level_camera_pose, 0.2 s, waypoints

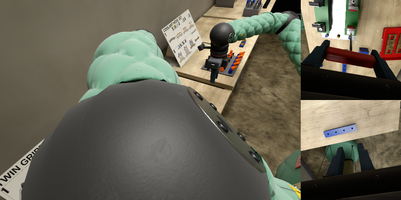R 245 519 649, 0 100 -1, 56 1 83, 28. L -52 456 514, 0 100 0, -75 0 66, 83. Base. Camera 738, -7 70 72, 99 11 0
R561630412500600499556501583028 L487614379500600500425500566083 B500500500

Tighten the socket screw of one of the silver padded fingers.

R562630412501600500556500583028 L487614378500600500425500567060
